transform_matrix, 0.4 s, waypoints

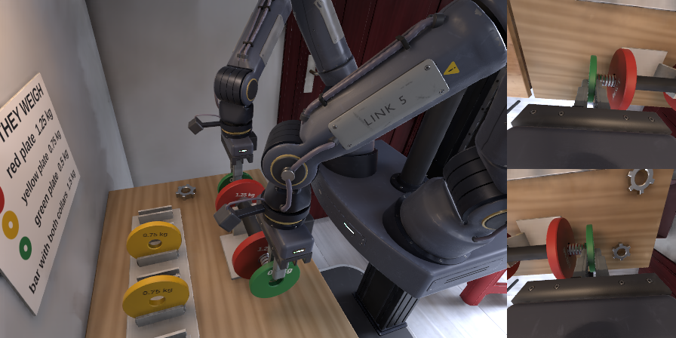R 401 -114 119, 0 1 -100, 0 -100 -1, 11. L 400 152 119, 0 0 -100, 0 -100 0, 11. Base. Camera 542 418 521, -27 -78 -57, -95 30 4
right matrix: 1.000 -0.002 -0.002 0.401 -0.002 -1.000 0.006 -0.114 -0.002 -0.006 -1.000 0.119; gripper: 0.011
left matrix: 1.000 0.000 0.000 0.400 0.000 -1.000 0.001 0.152 0.000 -0.001 -1.000 0.119; gripper: 0.011
base: 0.000 0.000 0.000

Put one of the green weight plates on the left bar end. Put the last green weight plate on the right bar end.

right matrix: 1.000 -0.002 -0.001 0.401 -0.002 -1.000 0.006 -0.103 -0.001 -0.006 -1.000 0.120; gripper: 0.000
left matrix: 1.000 -0.001 0.001 0.400 -0.001 -1.000 0.001 0.140 0.001 -0.001 -1.000 0.121; gripper: 0.000
